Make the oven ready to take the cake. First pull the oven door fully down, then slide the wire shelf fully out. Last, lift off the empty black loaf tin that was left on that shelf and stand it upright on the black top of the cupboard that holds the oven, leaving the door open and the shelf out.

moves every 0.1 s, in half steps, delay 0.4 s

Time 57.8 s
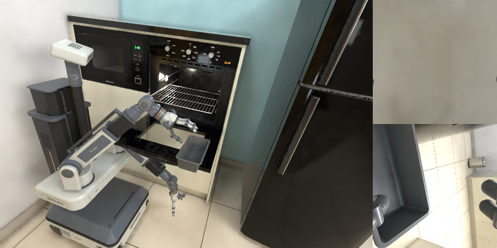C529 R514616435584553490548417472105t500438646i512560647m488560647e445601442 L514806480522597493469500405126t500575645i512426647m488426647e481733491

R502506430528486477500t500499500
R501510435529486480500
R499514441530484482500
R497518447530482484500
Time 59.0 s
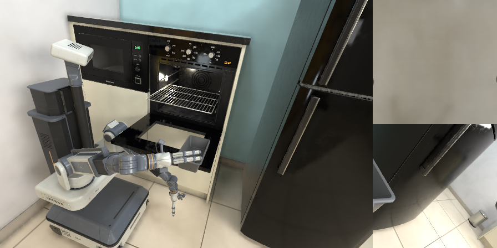C529 R516621398593507536531431434126t500425646i512574647m488574647e441628389 L514806480522597493469500405126t500575645i512426647m488426647e481733491

R496536493530476492500
R496540499529476494500
R497540503526474495500
R496540507526474495500
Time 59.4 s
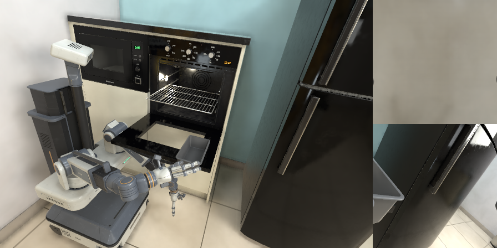C529 R514628394585489551538446425126t500425646i512574647m488574647e443641378 L514806480522597493469500405126t500575645i512426647m488426647e481733491

R497540510526474495500
R497542511528474496500
R498542512528472498500
R500542515526472497500
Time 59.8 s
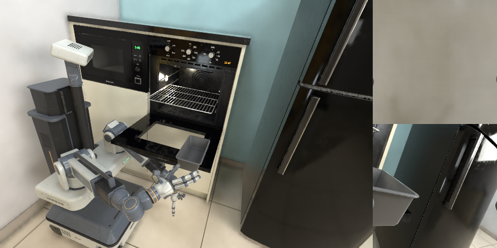C529 R513636394574474562550459423126t500425646i512574647m488574647e448655372 L514806480522597493469500405126t500575645i512426647m488426647e481733491

R501542519526472497500
R502542521525472499500
R504540522525472499500
R503538524525470499500
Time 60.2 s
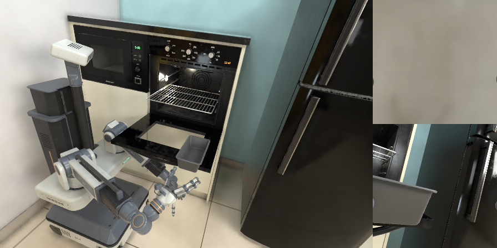C529 R512644396562460567562472426126t500425646i512574647m488574647e455669370 L514806480522597493469500405126t500575645i512426647m488426647e481733491

R502538528525470499500
R503536530525470499500
R507534533523472499500
R512532543523472501500
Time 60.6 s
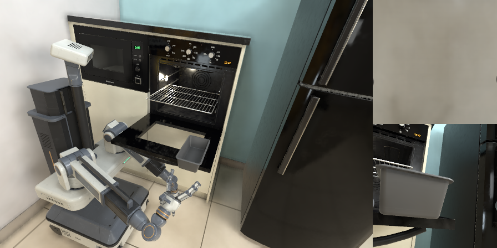C529 R513654400546445570577485438126t500425646i512574647m488574647e463684372 L514806480522597493469500405126t500575645i512426647m488426647e481733491

R515528553523472501500
R520518560521476500500
R521508561515482500500
R513500539508490500500
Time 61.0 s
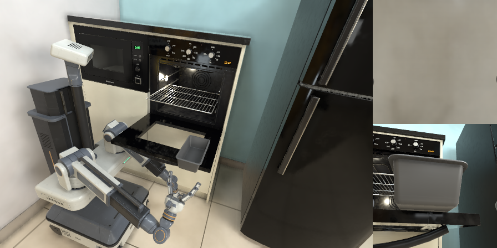C529 R514662407531432567588495453126t500425646i512574647m488574647e472697377 L514806480522597493469500405126t500575645i512426647m488426647e481733491

R504498516502496501500
hold
hold
R500474515t500504500i500496500m500496500
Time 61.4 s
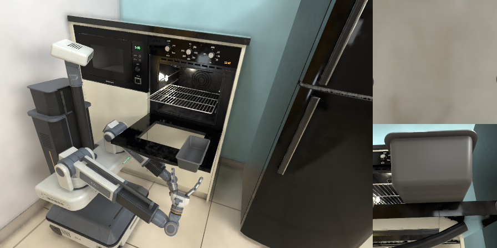C529 R518665419521424561595500468126t500425646i512574647m488574647e482705390 L514806480522597493469500405126t500575645i512426647m488426647e481733491

R502452530t500506502i500495502m500495502
R503446539t500502500i500498500m500498500
R505454533t500506502i500495502m500495502
R505462526t500515504i500488503m500488503
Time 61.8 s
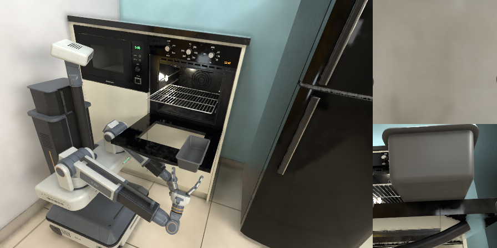C529 R518665419521424561595501468126t500425646i512574647m488574647e483705391 L514806480522597493469500405126t500575645i512426647m488426647e481733491

R504470522t500500499i500499500m500501500
R502482513t500505501i500496501m500497501
Rt500493497i500505498m500505498
Rt500503500i500498500m500497500
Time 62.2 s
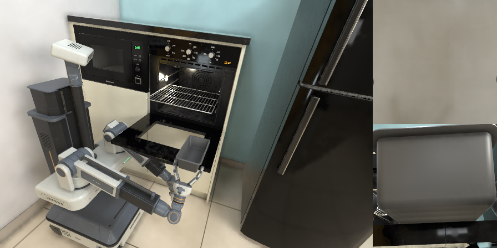C529 R519655426521424561595501468119t500432648i512568648m488568648e483698397 L514806480522597493469500405126t500575645i512426647m488426647e481733491

Rt500493497i500505497m500505497
Rt500500498i500501498m500502498
Rt500502498i500499498m500500498
Rt500505499i500496499m500497499
Rt500504500i500495500m500496500
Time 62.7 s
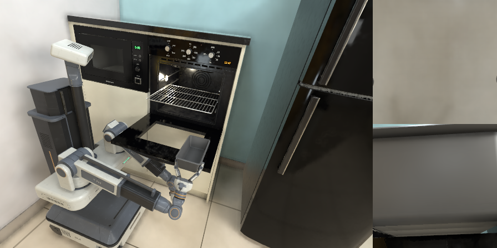C529 R520652429521424561595501468114t500435648i512566648m488566649e484694399 L514806480522597493469500405126t500575645i512426647m488426647e481733491

Rt500503500i500495500m500496500
Ri500494500m500495500
Ri500499500
Ri500501500m500496500
R498496499t500497500m500495500
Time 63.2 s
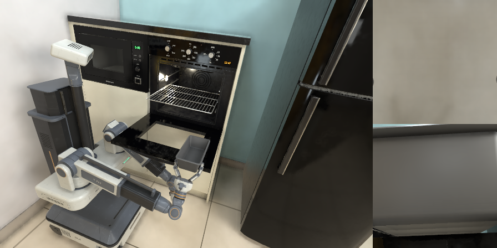C529 R520652429521424561595501468109t500438646i512563646m488564647e484695399 L514806480522597493469500405126t500575645i512426647m488426647e481733491

R499484498m500495500
R499470496t500505501i500494501m500496501
R497452495t500521502i500484502m500488502
R496444493t500534500i500475501m500478501
R495458494t500536499i500473501m500473500
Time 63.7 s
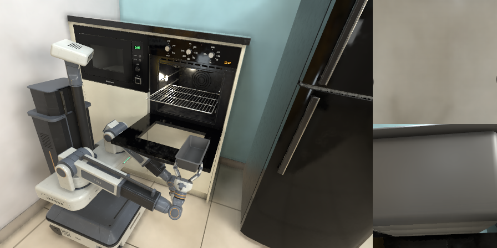C529 R520652429521424561595501468105t500438646i512562646m488559647e484695399 L514806480522597493469500405126t500575645i512426647m488426647e481733491

R497480497i500472500m500471500
R498492501t500535498
Rm500472500
R499496502502500499500
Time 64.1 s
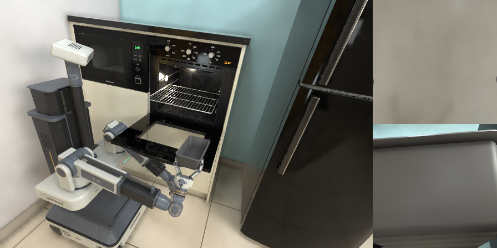C529 R520644427521424562595501468103t500439646i512559647m488558647e483688398 L514806480522597493469500405126t500575645i512426647m488426647e481733491

hold
R498494501504500499500
R498492501507500498500
R499492502512500495500
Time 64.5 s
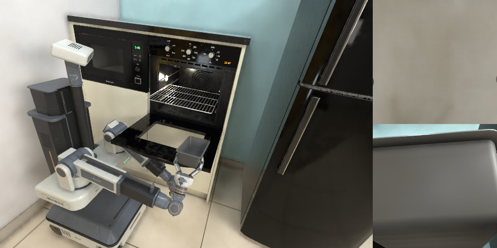C529 R519642427521424562595501468102t500439646i512559647m488558647e483686398 L514806480522597493469500405126t500575645i512426647m488426647e481733491

R499490502514500494500
R499488504516500494500
R498488506519500493500
R499490504519500493500
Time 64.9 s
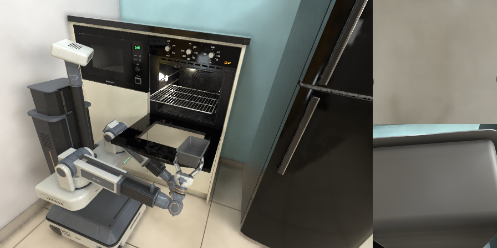C529 R519642427521423560595501468102t500439646i512559647m488558647e483687399 L514806480522597493469500405126t500575645i512426647m488426647e481733491

R499490504518500495500
R498490501514500496500
hold
hold
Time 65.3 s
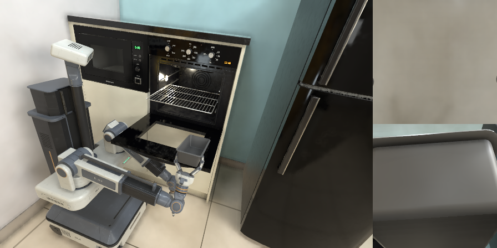C529 R520641427518416551595501468102t500440646i512559647m488558646e485689403 L514806480522597493469500405126t500575645i512426647m488426647e481733491

hold
hold
hold
R499494504
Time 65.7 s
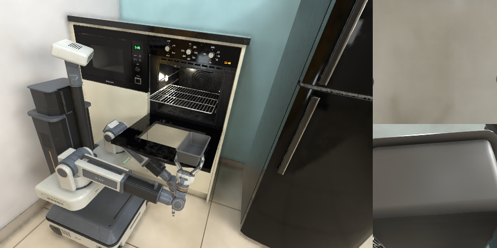C529 R519640427515412544595501468102t500440646i512559647m488558646e486690407 L514806480522597493469500405126t500575645i512426647m488426647e481733491

hold
hold
hold
R497506497496500501500
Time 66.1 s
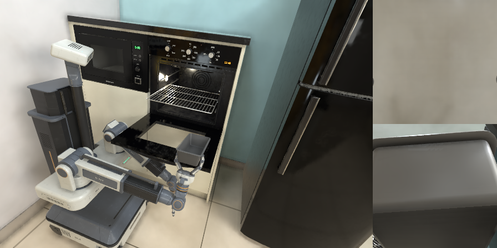C529 R520640427515412544595501468102t500440646i512559647m488558646e486690407 L514806480522597493469500405126t500575645i512426647m488426647e481733491

R494518492491500503500
R493526488488500505500
R495528488486500504500
R497524491487500502500
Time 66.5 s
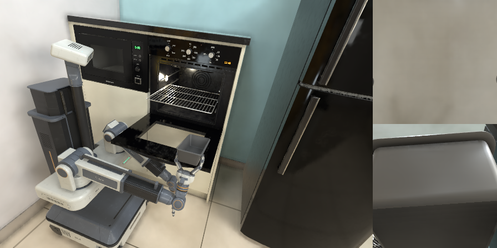C529 R520640428515412544595501468102t500440646i512559647m488558646e486690407 L514806480522597493469500405126t500575645i512426647m488426647e481733491

R496520493489500503500
R497514495491500503500
R497508497493500502500
R498502499
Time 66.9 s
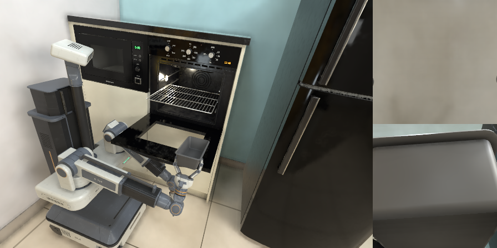C529 R519645426518416551595501468102t500439646i512559647m488558647e484693402 L514806480522597493469500405126t500575645i512426647m488426647e481733491

R498500499496500499500
hold
hold
R498500501t500527501i500480502m500479501
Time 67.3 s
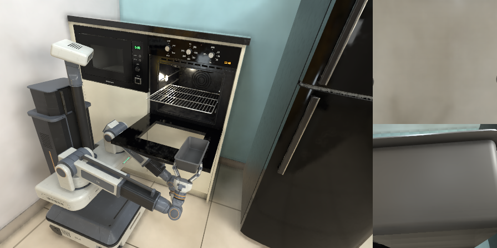C529 R519649425520420556595501468102t500440646i512559646m488557647e483694399 L514806480522597493469500405126t500575645i512426647m488426647e481733491

R498502501t500509501i500493501m500493501
R499502502t500499500i500501500m500501500
Rt500498500i500502500m500502500
Rt500497500i500503500m500503500
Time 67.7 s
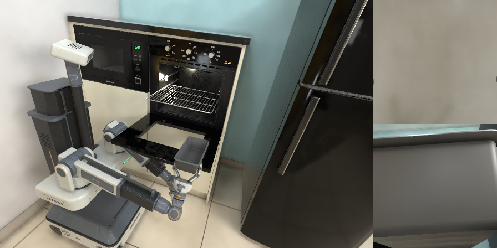C529 R518649424520420557595501468102t500439646i512559646m488557647e483694398 L514806480522597493469500405126t500575645i512426647m488426647e481733491

R498496499500500500500t500496500i500504500m500504500
Rt500492500i500508500m500508500
Rt500495500i500505500
hold
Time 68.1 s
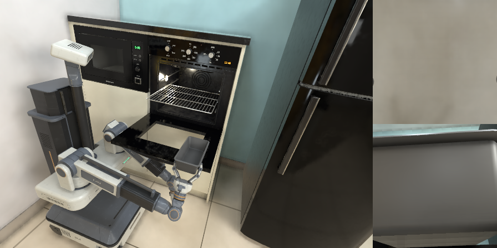C529 R519650425520420557595501468106t500437645i512561646m488559647e483695398 L514806480522597493469500405126t500575645i512426647m488426647e481733491

R499498502
R502498513
R505498525t500501500
R507498527
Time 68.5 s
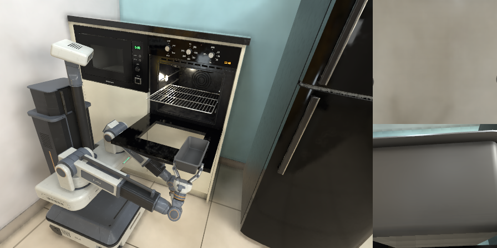C529 R518650424520420557595501468121t500430645i512568646m488567647e483694398 L514806480522597493469500405126t500575645i512426647m488426647e481733491

R507498525
R504498516
R500498506
hold
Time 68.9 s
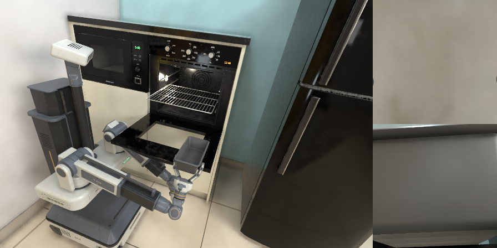C529 R519650427520420557595501468121t500430645i512568646m488568647e484695400 L514806480522597493469500405126t500575645i512426647m488426647e481733491

hold
Rt500508500i500490500m500492500
Rt500512500i500487500m500488500
Ri500494500m500489500
Rt500508502i500494502m500495501
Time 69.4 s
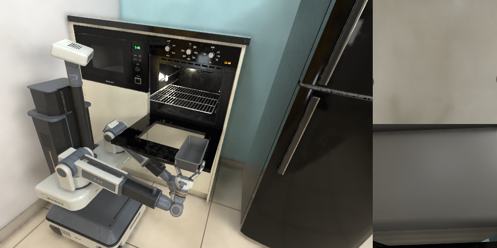C529 R520650430520420557595501468120t500431645i512568646m488568647e485695403 L514806480522597493469500405126t500575645i512426647m488426647e481733491

R497498497t500521503i500484503m500488503
R496498493t500532502i500474503m500479503
R495496488i500475502
R496494486t500534498i500472500m500476500
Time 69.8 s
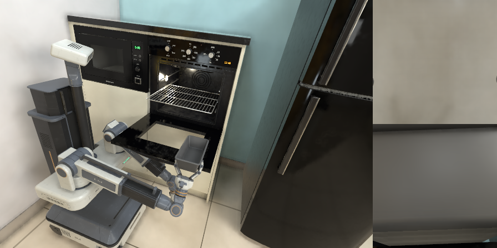C529 R520650430520420557595501468105t500438645i512561646m488558647e485695403 L514806480522597493469500405126t500575645i512426647m488426647e481733491

R495494490
Rt500534498
hold
Rt500533499i500473500m500478500
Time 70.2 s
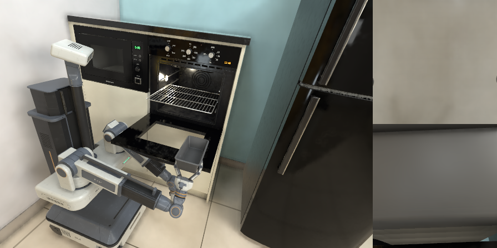C529 R520650429520420557595501468102t500439647i512559647m488557648e485695402 L514806480522597493469500405126t500575645i512426647m488426647e481733491

Rt500531499i500475500m500479500
Rt500516501i500487501m500489501
Rt500500501i500500501m500500501
Rt500499500i500501500m500501500
Rt500498500i500502500m500502500
Rt500497500i500503500m500503500
Rt500493500i500507500m500507500
Ri500507500m500507500
Rt500497500i500506500m500504499
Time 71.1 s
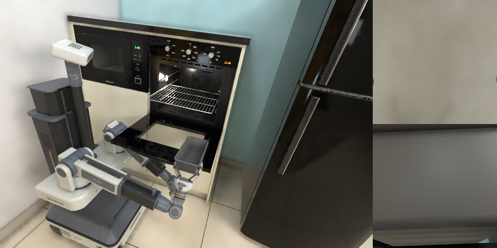C529 R519650428520420557595501468106t500437646i512561647m488559648e484695401 L514806480522597493469500405126t500575645i512426647m488426647e481733491

Rt500501500
hold
hold
Ri500499500m500501500
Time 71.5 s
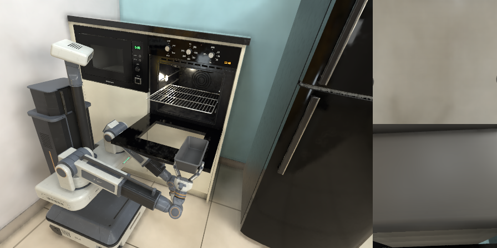C529 R519650428520420557595501468121t500430646i512570647m488566648e484695401 L514806480522597493469500405126t500575645i512426647m488426647e481733491

R499498504i500498500
R502498509
R502498513t500503501i500498501m500498501
R502498513t500506502i500496502m500495501
R502498509
hold
R499496502t500502500
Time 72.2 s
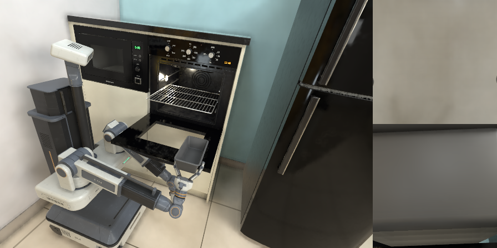C529 R520650429520420557595501468119t500432646i512569647m488567647e484695401 L514806480522597493469500405126t500575645i512426647m488426647e481733491

hold
Rt500503500i500498500m500499500
Rm500498500
Ri500498500
R497496497t500505500i500497500m500498500
R496496493t500506500i500496500m500497500
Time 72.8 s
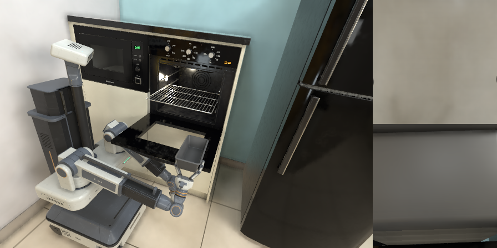C529 R520650430520420557595501468110t500437647i512566648m488561648e485695403 L514806480522597493469500405126t500575645i512426647m488426647e481733491

R494496486t500507501i500495501m500496501
R494498484t500508501i500495501m500495501
R495498488t500509501i500495501m500494501
Rt500510501i500494501m500493500
R498496499t500511501i500493501m500492500
Rt500513501i500492501m500491501
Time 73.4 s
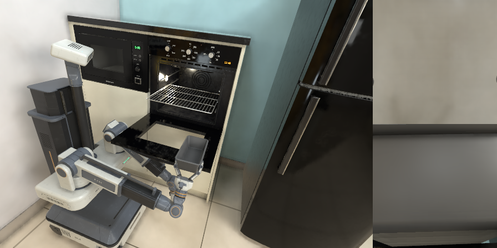C529 R520650429520420557595500468106t500439646i512563648m488560648e485695402 L514806480522597493469500405126t500575645i512426647m488426647e481733491

Rt500514501i500491501m500490501
Rt500507501i500496501m500495501
Rt500499500i500500501m500500501
Rt500498500i500502500m500502500
Rt500497500i500503500m500503500
Rt500497500i500504500m500504500
Rt500497500i500504500m500504500
hold
Ri500501501
